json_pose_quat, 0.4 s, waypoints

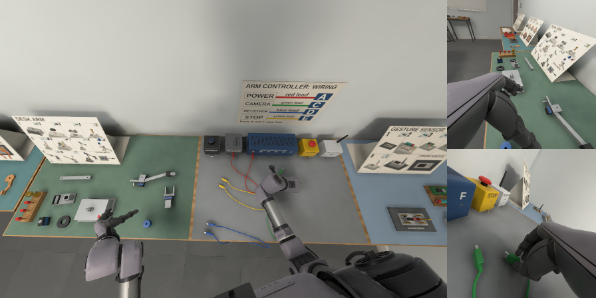R 275 -422 827, 3 -26 -97, -30 -92 24, 10, tips 15 35 124, 22 62 126, 5 60 125, -11 40 62, -27 38 55. L 367 370 993, 54 -29 -79, -28 -95 15, 96, tips 15 12 123, 26 -105 124, 5 -106 125, -16 -106 122, -40 -102 103. Base. Head -18 65. Camera 218 -19 1656, 40 -13 -91, -31 -95 0
{"right": {"position": [0.275, -0.422, 0.827], "rotation": [0.127, 0.980, -0.147, 0.033], "gripper": 0.010, "thumb": [0.015, 0.035, 0.124], "index": [0.022, 0.062, 0.126], "middle": [0.005, 0.060, 0.125], "ring": [-0.011, 0.040, 0.062], "little": [-0.027, 0.038, 0.055]}, "left": {"position": [0.367, 0.370, 0.993], "rotation": [0.115, 0.940, -0.115, 0.301], "gripper": 0.096, "thumb": [0.015, 0.012, 0.123], "index": [0.026, -0.105, 0.124], "middle": [0.005, -0.106, 0.125], "ring": [-0.016, -0.106, 0.122], "little": [-0.040, -0.102, 0.103]}, "base": [0.000, 0.000, 0.000], "head": [-0.314, 1.135]}

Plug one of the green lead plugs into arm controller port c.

{"right": {"gripper": 0.026, "thumb": [0.015, 0.027, 0.124], "index": [0.022, 0.067, 0.125], "middle": [0.005, 0.067, 0.125], "ring": [-0.011, 0.040, 0.066], "little": [-0.027, 0.037, 0.060]}}
